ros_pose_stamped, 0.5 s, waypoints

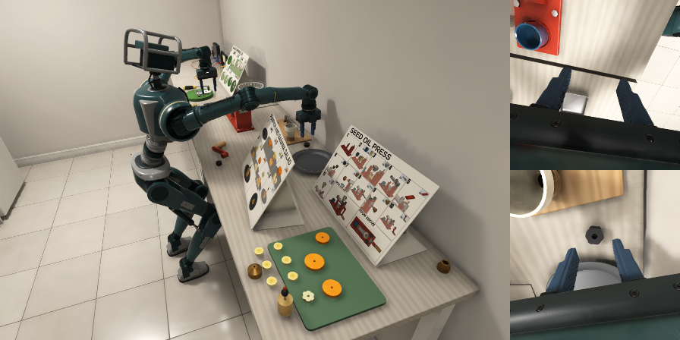R 614 -395 76, 0 0 -100, 98 -17 0, 46. L 345 186 193, 0 0 -100, -98 20 0, 62. Base. Camera -256 -1481 785, 38 74 -55, 87 -49 -5
right_pose: {position: {x: 0.6137, y: -0.3953, z: 0.0762}, orientation: {x: -0.766, y: -0.643, z: 0.001, w: 0.001}}
right_gripper: {position: 0.0461}
left_pose: {position: {x: 0.3446, y: 0.1865, z: 0.1931}, orientation: {x: -0.633, y: 0.774, z: 0.000, w: 0.001}}
left_gripper: {position: 0.0619}
base: {forward: 0.0000, left: 0.0000, turn_left: 0.000}

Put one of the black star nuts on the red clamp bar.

right_pose: {position: {x: 0.6135, y: -0.3952, z: 0.0670}, orientation: {x: -0.628, y: -0.778, z: 0.001, w: 0.000}}
right_gripper: {position: 0.0491}
left_pose: {position: {x: 0.3446, y: 0.1864, z: 0.1929}, orientation: {x: -0.634, y: 0.774, z: 0.000, w: 0.001}}
